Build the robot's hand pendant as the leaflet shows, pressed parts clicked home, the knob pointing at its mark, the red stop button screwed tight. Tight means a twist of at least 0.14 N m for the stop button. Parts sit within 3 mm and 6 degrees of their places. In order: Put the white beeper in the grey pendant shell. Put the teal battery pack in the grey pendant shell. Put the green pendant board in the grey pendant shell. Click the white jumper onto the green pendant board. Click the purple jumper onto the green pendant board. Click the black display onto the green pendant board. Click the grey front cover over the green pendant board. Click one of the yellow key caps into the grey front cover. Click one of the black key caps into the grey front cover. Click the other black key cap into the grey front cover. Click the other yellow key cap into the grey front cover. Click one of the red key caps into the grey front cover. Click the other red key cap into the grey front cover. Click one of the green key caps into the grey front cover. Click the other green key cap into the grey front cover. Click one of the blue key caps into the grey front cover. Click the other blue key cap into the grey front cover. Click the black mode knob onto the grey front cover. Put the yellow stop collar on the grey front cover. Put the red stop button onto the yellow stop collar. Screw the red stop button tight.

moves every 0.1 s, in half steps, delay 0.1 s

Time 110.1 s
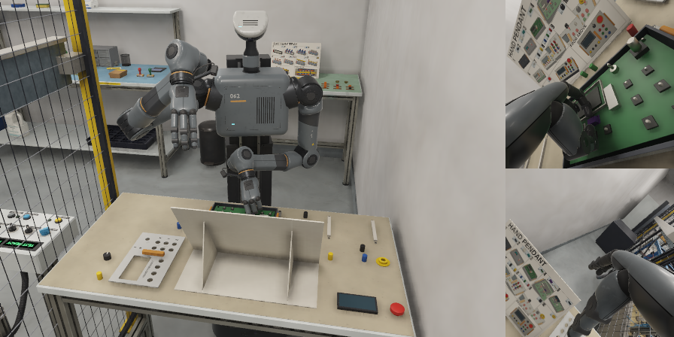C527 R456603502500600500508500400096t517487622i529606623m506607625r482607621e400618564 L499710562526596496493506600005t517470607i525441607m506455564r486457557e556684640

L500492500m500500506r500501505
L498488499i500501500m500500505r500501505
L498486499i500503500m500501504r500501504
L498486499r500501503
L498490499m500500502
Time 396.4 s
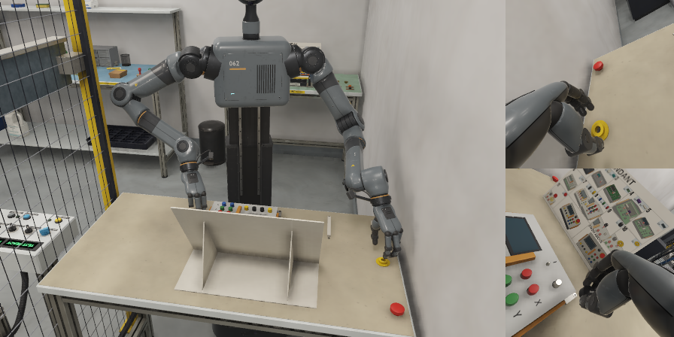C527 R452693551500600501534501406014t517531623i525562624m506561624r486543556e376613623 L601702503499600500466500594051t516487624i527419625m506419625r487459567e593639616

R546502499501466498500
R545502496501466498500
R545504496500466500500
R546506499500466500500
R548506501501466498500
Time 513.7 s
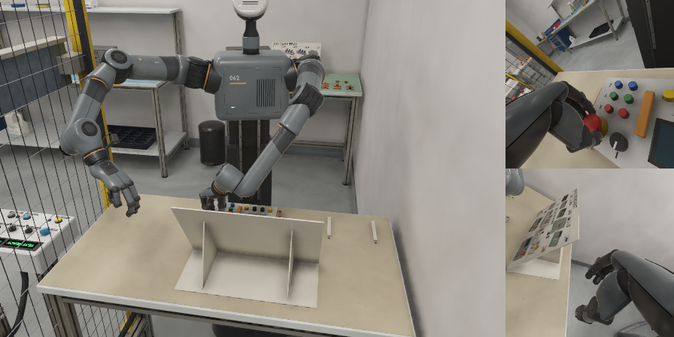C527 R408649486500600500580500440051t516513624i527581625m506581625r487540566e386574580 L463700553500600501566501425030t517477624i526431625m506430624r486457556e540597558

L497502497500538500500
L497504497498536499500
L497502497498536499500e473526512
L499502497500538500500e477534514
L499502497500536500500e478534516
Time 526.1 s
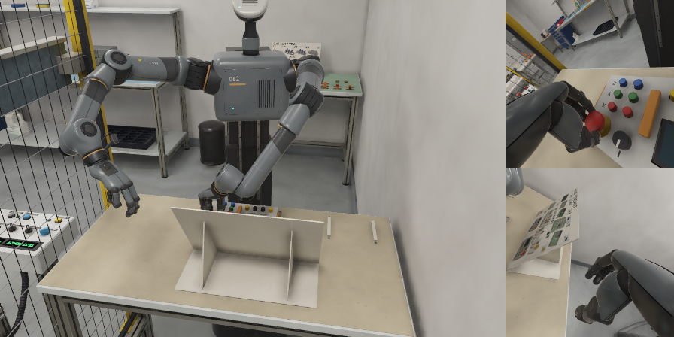C527 R408649486500600500580500440051t516513624i527581625m506581625r487540566e386575580 L462700552500600501569501428028t516475623i526428625m506434623r486457556e540597558

L504502500498538499500t501491498i499513497
L504502500500540500500i499512497
L504502500500540500500i499511498e474526510
L505502498498540499500e477534512
L505500498498538499500t499491498i499512497e477536514
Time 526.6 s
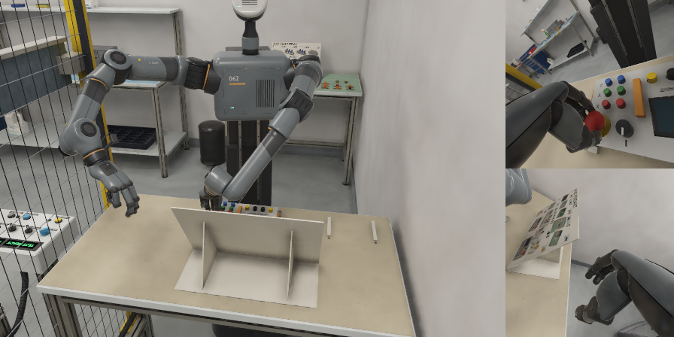C527 R408649486500600500580500440051t516513624i527581625m506581625r487540566e386575580 L462700553500600501539501408028t517476623i526428625m506434624r486457556e533603560

L505502498501534498500
L505502498501528498500e481526514
L505502498498518499500i499511498m500501500
Li499513497
hold
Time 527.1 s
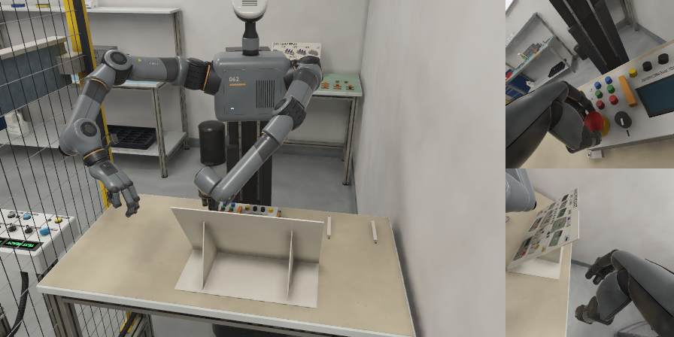C527 R408649486500600500580500440051t516513624i527581625m506581625r487540566e386575580 L463700553500600501513501401029t517476623i526428625m506433624r486457556e528610563

hold
hold
hold
L504500495t499493499i499509499e504508502
Lt500498500i500503500m500501500
Lt500501500i500499500m500499500
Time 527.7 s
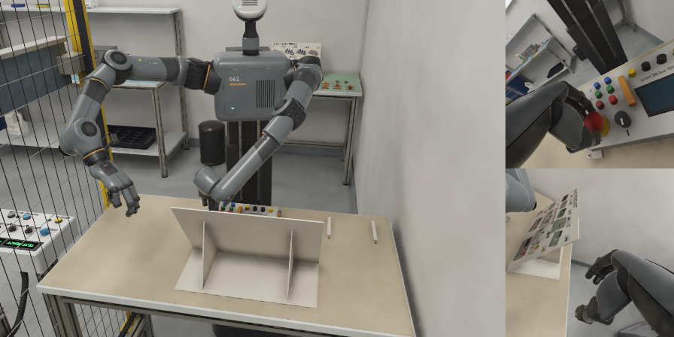C527 R408649486500600500580500440051t516513624i527581625m506581625r487540566e386575580 L463700553500600501513501401030t517476623i526428625m506432624r486457556e529611563

Lm500499500
Lt500502500i500499500m500498500
Lt500503500i500498500m500498500
Lt500506500i500495500m500493500r500501502
Lt500508500i501492499m500489500r500501505
Li500495499m500489499r500502506
Li500499500m500496500r500502506
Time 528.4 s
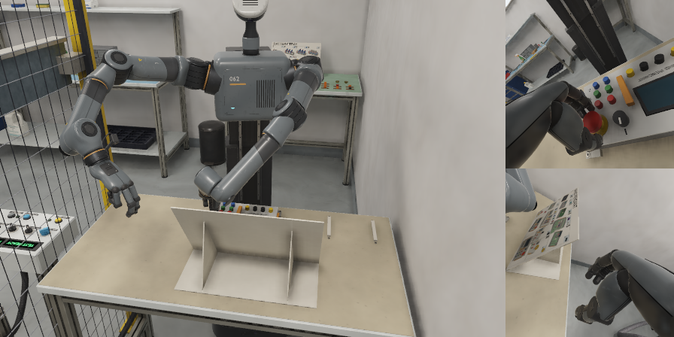C527 R408649486500600500580500440051t516513624i527581625m506581625r487540566e386575580 L463700553501600501513501401044t517483623i526421625m506423625r487458559e529611563

Li500501500r500501505
L500498500500492500500m500502500e512504497
L502496501500484500500r500500502
L501496503500474500500m500501500e535502489
L499496502500466500500
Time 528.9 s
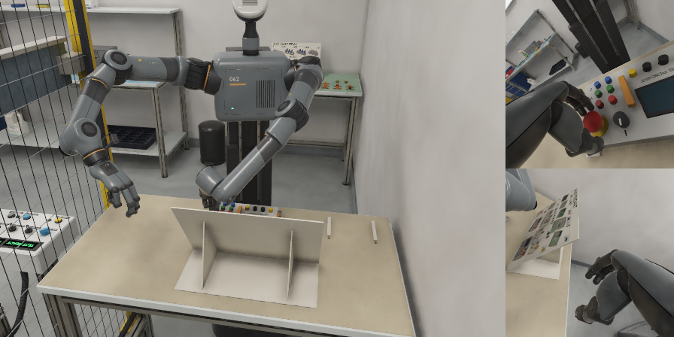C527 R408649486500600500580500440051t516513624i527581625m506581625r487540566e386575580 L463700553501600501518501402050t517487623i527420625m506419624r487460566e531611563

L499496502500462500500
L502496501500462500500
L501498503502462501500
L499498502501462503500
L500498500499464502500
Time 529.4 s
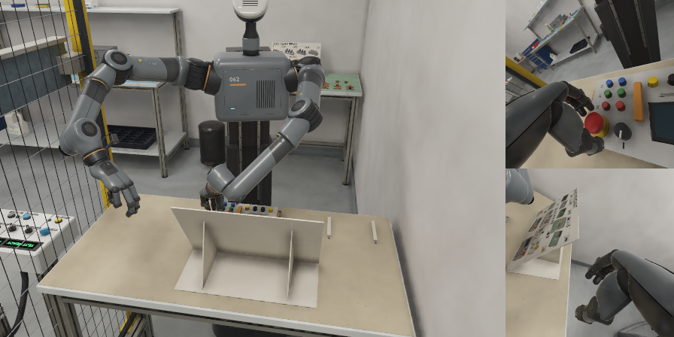C527 R408649486500600500580500440051t516513624i527581625m506581625r487540566e386575580 L463699553501600501550501414050t517487623i527420625m506420624r487460566e542610560

L502500501500464500500
L500500500500462500500
L500500500500462500500
L500498500500462500500
L502500501500462500500
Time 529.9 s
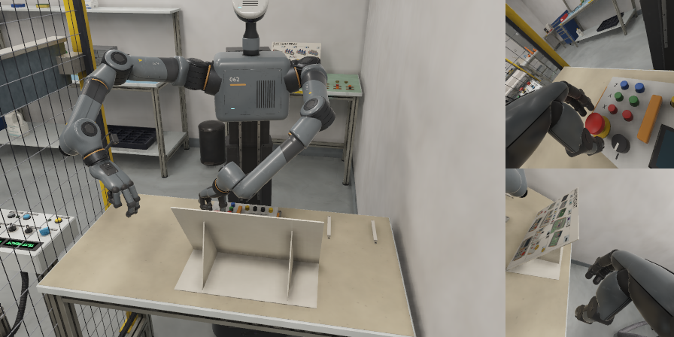C527 R408649486500600500580500440051t516513624i527581625m506581625r487540566e386575580 L463699553500600501577500437050t517487623i527420625m506420624r487460566e551608559

L501500503499464502500
L499500502499464502500
L499500502500462500500
L500500500502462501500
L500498500500464500500
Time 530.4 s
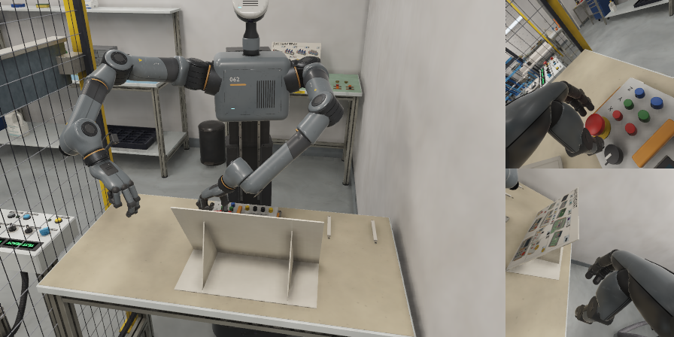C527 R408649486500600500580500440051t516513624i527581625m506581625r487540566e386575580 L463699552500600501595500468050t517487623i527420625m506420624r487460566e557603558

L502500501500464500500
L500500500500462500500
L499500502500462500500
L498500504500464500500
L499500502500464500500
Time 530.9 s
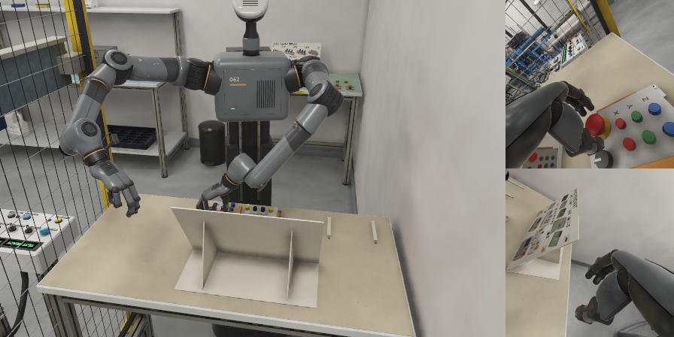C527 R408649486500600500580500440051t516513624i527581625m506581625r487540566e386575580 L463699552499600501600500503050t517487623i527420625m506420624r487460566e555594557

L500498500500462500500
L500498500500462500500
L499500502498462499500e453464508
L499500502498464499500
L502500501498464499500e476488505
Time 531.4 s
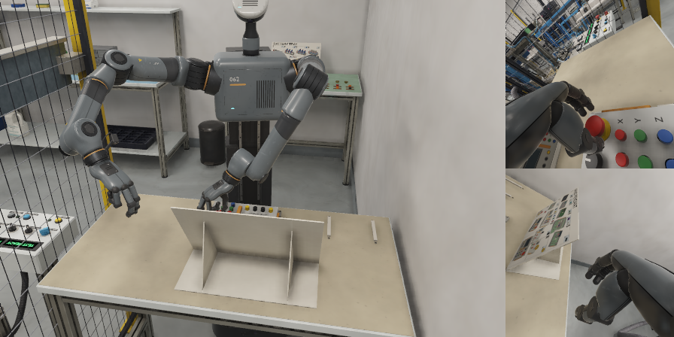C527 R408649486500600500580500440051t516513624i527581625m506581625r487540566e386575580 L462699552499600501592501538050t517487623i527420625m506420624r487460566e542581558

L500500500500462500500e488500503
L500500500500462500500e496508500
L499498502498464499500e501514498
L499498502498464499500e509522495
L499500502500462500500e516536494
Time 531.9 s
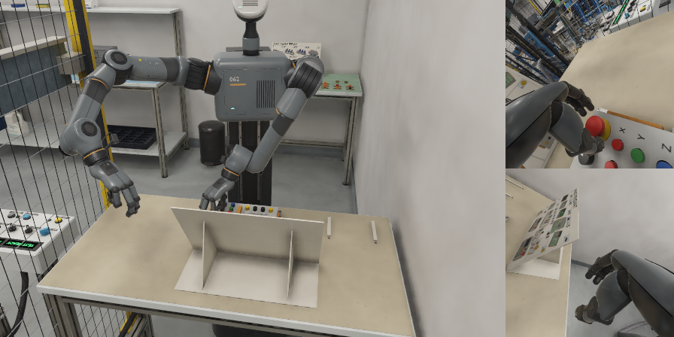C527 R408649486500600500580500440051t516513624i527581625m506581625r487540566e386575580 L463699551499600500574500568050t517487623i527420625m506420624r487460566e539581558

L500498500500462500500e519544495
L499500502500462500500e519554495
L499500502500462500500e521560498
L498498499498464499500e519564502
L499504502498464499500e513564506
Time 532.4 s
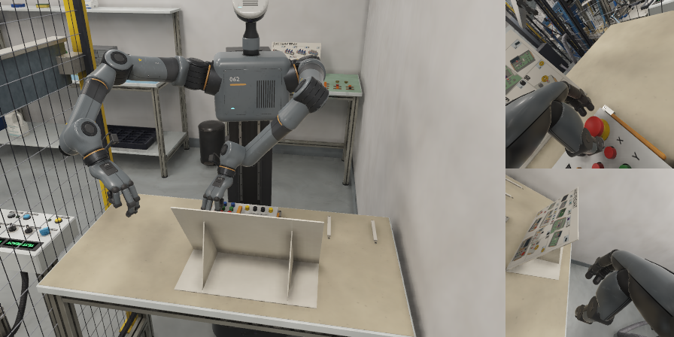C527 R408649486500600500580500440051t516513624i527581625m506581625r487540566e386575580 L463698551499600501545500589050t517487623i527420625m506420624r487460566e545593557

L500502500500462500500
L499504502500462500500
L499504502498464499500
L498504499498470499500
L498504499500480500500
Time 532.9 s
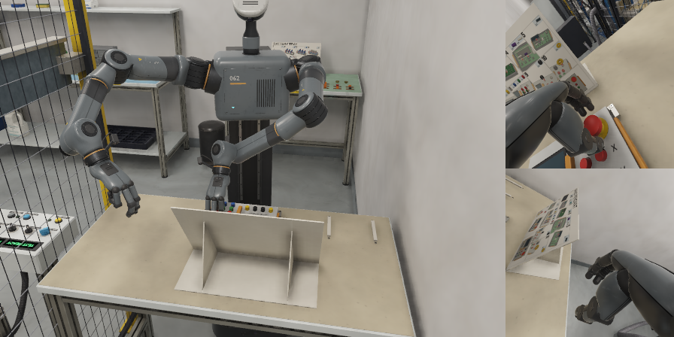C527 R408649486500600500580500440051t516513624i527581625m506581625r487540566e386574580 L463699551499600500511500599050t517487623i527420625m506420624r487460566e544606559

L500502500500490500500
hold
L500500500
hold
Lt500497500i500503500m500503500
L501502503i500501500m500501500
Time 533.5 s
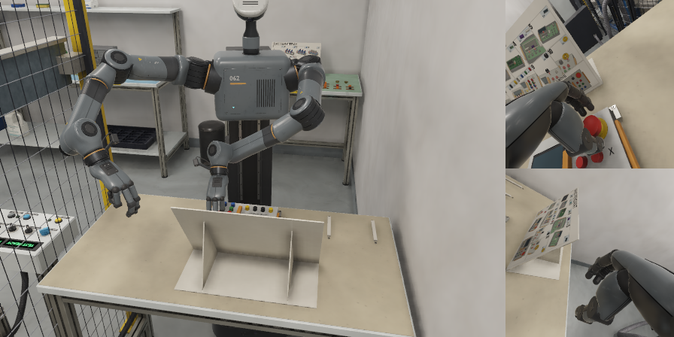C527 R408649486500600500580500440051t516513624i527581625m506581625r487540566e386574580 L463700551499600500502500600050t517487623i527420625m506420624r487460566e542608560

L505502504t500491499i500504499m500504499r500500498
Lt500496500i500504500m500504500r500500501
Lt500496500i500504500m500504500r500500501
Lt500498501i500504501m500504501
Lt500497500i500504500m500504500
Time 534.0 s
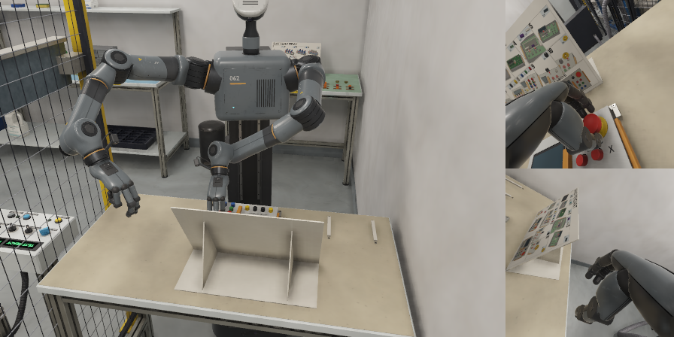C527 R408649486500600500580500440051t516513624i527581625m506581625r487540566e386574580 L464700552499600500502500600038t517480623i526425624m506425624r487460567e543608559

Lt500496500i500505500m500505500
Lt500501500i499505500m500505500
Li500505500m500500499
Lt500494499i500502499m500502499r500500499
Lt501484497i500504499m500505498r500500497
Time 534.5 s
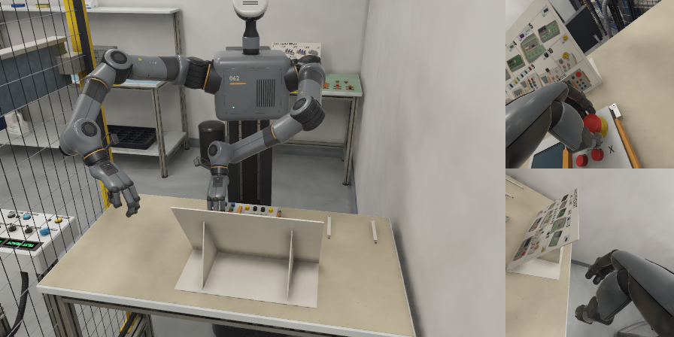C527 R408649486500600500580500440051t516513624i527581625m506581625r487540566e386574580 L464700552499600500502500600033t517480624i526431625m506429624r487460567e543608559

Lt501483496i500505498m500507498
Lt501485497r500500497
Li499507498m500508498r500500497
L500500500500504500500r500500497
L500500500500512500500r500500497e502488495
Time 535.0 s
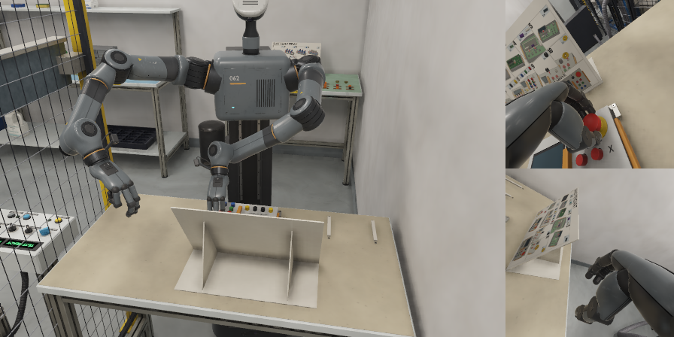C527 R408649486500600500580500440051t516513624i527581625m506581625r487540566e386574580 L464700552499600500502500600030t517477623i526431624m506430624r487460562e543608560

L500500500500520500500
L500500500500526500500t501483496i499508499m500508498r500499497
L500500500500528500500t500480495i499510498m500509497
L502500501500528500500t499479494r500499498
L500500500500528500500r500499499e513478495
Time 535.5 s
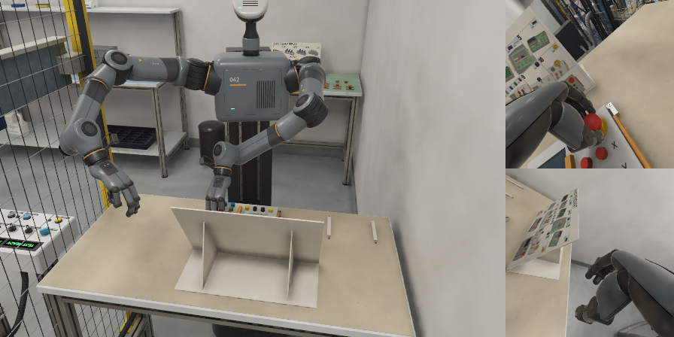C527 R408649486500600500580500440051t516513624i527581625m506581625r487540566e386575580 L464700552500600500523500597029t520476624i526431625m506431624r487459558e545605558

L500500500500530500500t496480494i499511497r500499499
L500500500500530500500r500499499
L501500498501530503500
L502500501501530503500t493481495e514482497
L504500500500528500500
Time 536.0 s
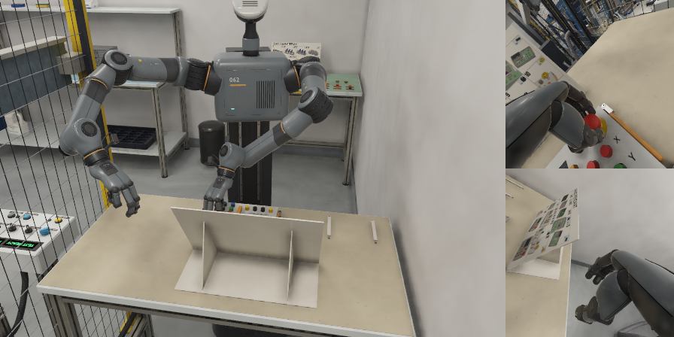C527 R408649486500600500580500440051t516513624i527581625m506581625r487540566e386575580 L463700552499600500547501588027t522475623i525432624m506431624r486458557e548601557

L504500500500524500500t492482495i500509498m500510497
L505500498500518500500
hold
Lt491483494m500512496
hold
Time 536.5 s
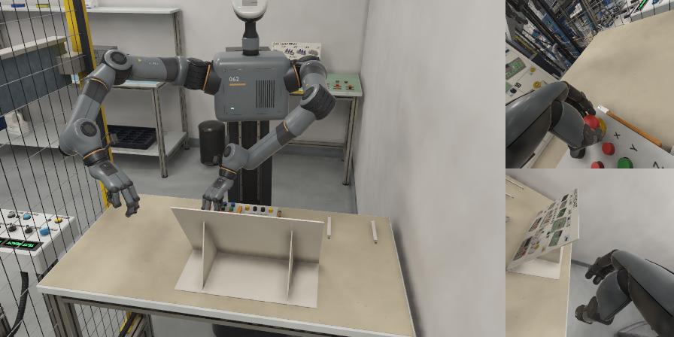C527 R408649486500600500580500440051t516513624i527581625m506581625r487540566e386575580 L462700553499600500560501580026t521474623i525433624m506429624r486458557e550598557

hold
Lt495491498i500503499m500506498
Lt501500500i500499500m500501500
Lt500501500m500499500
Lt500502500i500499500m500499500
Lt499502500i500498500m500498500
Lt499502500i500498500m500498500
L503500497500500500500t497510500i501491500m500492500r500501504
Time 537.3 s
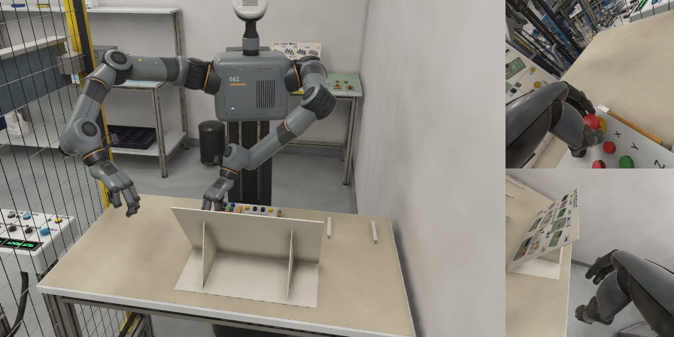C527 R408649486500600500580500440051t516513624i527581625m506581625r487540566e386575580 L463700552499600500560501580032t522477623i526430624m506427625r486458557e551598557

Lt495513500i501488500r500502506
Lt496509500r500502507
Lt497503500i500497500r500501505
Lt499500500r500500504
hold
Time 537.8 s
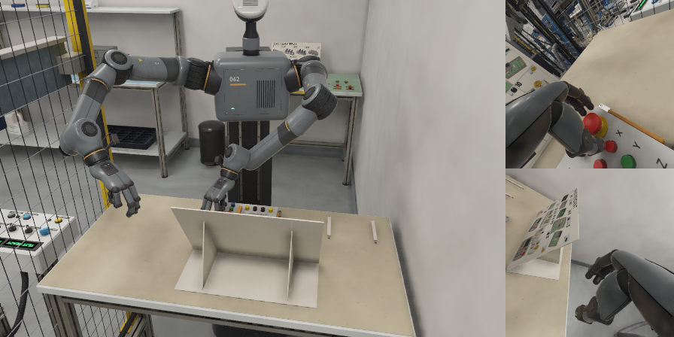C527 R408649486500600500580500440051t516513624i527581625m506581625r487540566e386575580 L464700552499600500560501580053t517488623i527418624m506419625r487460564e551598557

hold
hold
L499488502
L501474503
L503452503
L505438504t500501500i500499500m500499500e510444498
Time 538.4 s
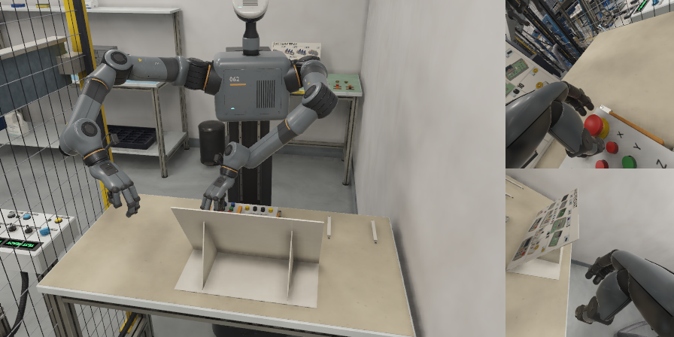C527 R408649486500600500580500440051t516513624i527581625m506581625r487540566e386575580 L463698552499600500560501580052t517488623i527419624m506419625r487460566e552596557

L515434500500498500500
L528442495501496498500t500502500i500498500m500497500
L545456491501490498500t500504500i500496500m500496500
L559470489500486500500t500502500i500498500m500498500e549468508
L568476488500484500500t500505500i500495500m500495500
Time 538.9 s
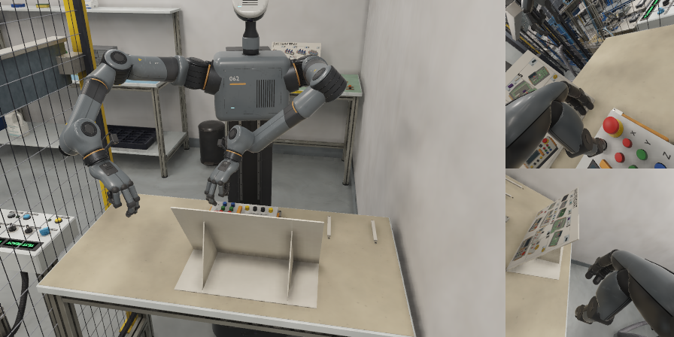C527 R408649486500600500580500440051t516513624i527581625m506581625r487540566e386575580 L469682552499600500557501582057t517490623i527417624m506416625r487460566e559583557

L573476488500482500500t500502500i500498500m500498500
L575474489500482500500t500507500i501493500m500493500e561470520
L572476490501484498500t500502500i500498500m500499500
L571482487501484498500t500507500i501494500m500494500
L573488484501484498500t500502500i500498500m500498500
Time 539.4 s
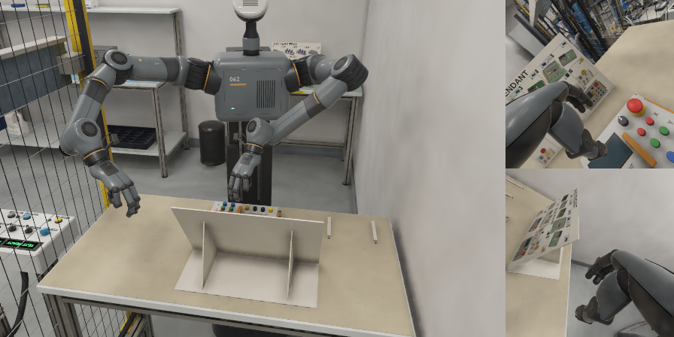C527 R408649486500600500580500440051t516513624i527581625m506581625r487540566e386575580 L489675549499600500543501590069t517496624i528410625m506410625r487460566e575575562

L575494483500486500500t500507500i501494500m500493500e558484532
L575494483500486500500t500502500i500498500m500498500
L574496485501486498500t500506500i500495500m500494500
L578498486501486498500t500502500i500498500m500497500
L575496487500486500500t500505500i500495500m500495500
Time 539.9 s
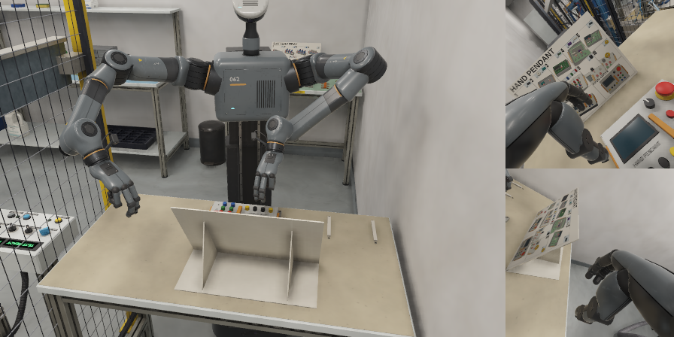C527 R408649486500600500580500440051t516513624i527581625m506581625r487540566e386575580 L510673544499600500530501595082t517503624i528404625m506404625r487460566e592572571

L576494485500484500500t500503500i500497500e562506553
L576494485500486500500t500504500i500498501m500496500e561510560
L578494486500486500500i500498500e561514566
L578494486501486498500t500504499i500496499m500496500
L577492484501486498500t500502500i500498500m500498500e544504565
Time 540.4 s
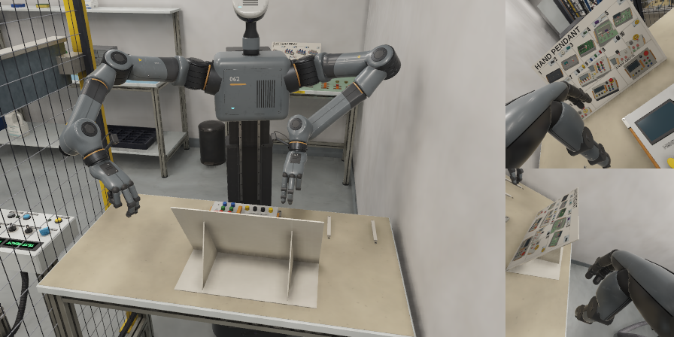C527 R408649486500600500580500440051t516513624i527581625m506581625r487540566e386575580 L531672541499600500517501599093t517508623i529399625m506398625r487460566e609573587

L567492486500486500500t500503499i500497499m500497500
L557496490500488500500t501500500i500499500m500499500e530510552
L540498493500492500500t501502499i500497499m500498499
L524500495
L511500496
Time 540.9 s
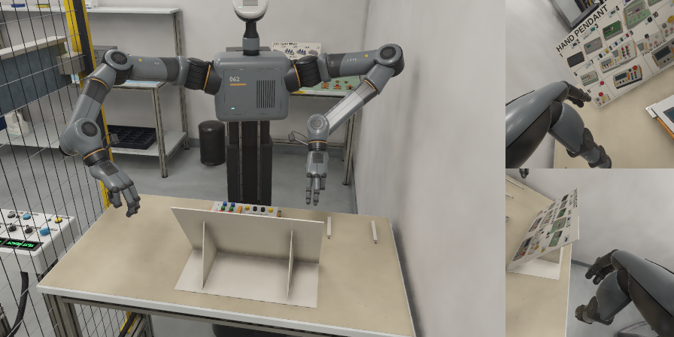C527 R408649486500600500580500440051t516513624i527581625m506581625r487540566e386575580 L547670538499600500506500600096t517511622i529395624m506394625r487460566e617575602

L503500497500498500500t500501500m500499500
hold
hold
hold
hold
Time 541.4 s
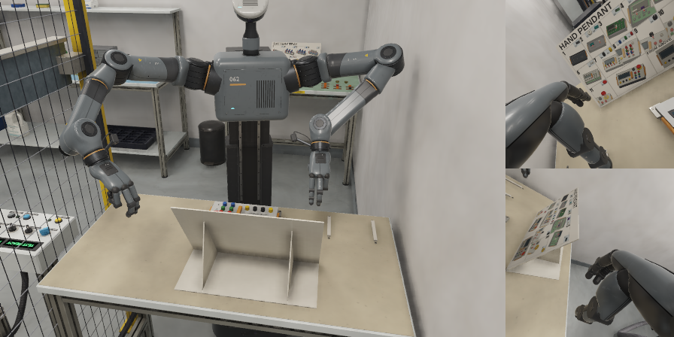C527 R408649486500600500580500440051t516513624i527581625m506581625r487540566e386575580 L549670537499600500505500600096t517513622i529394623m506393624r487460566e618575603

hold
hold
hold
hold
hold
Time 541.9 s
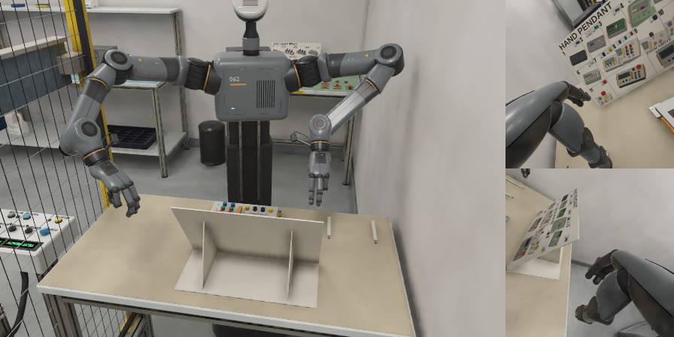C527 R408649486500600500580500440051t516513624i527581625m506581625r487540566e386575580 L549670537499600500505500600096t517513622i529394623m506393624r487460566e618575603

hold
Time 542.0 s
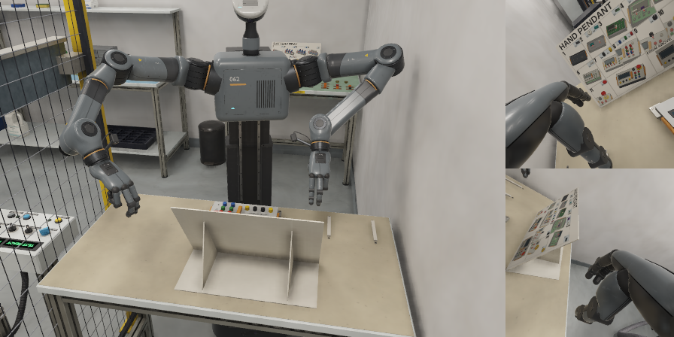C527 R408649486500600500580500440051t516513624i527581625m506581625r487540566e386575580 L549670537499600500505500600096t517513622i529394623m506393624r487460566e618575603

hold
hold
hold
hold
hold
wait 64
done
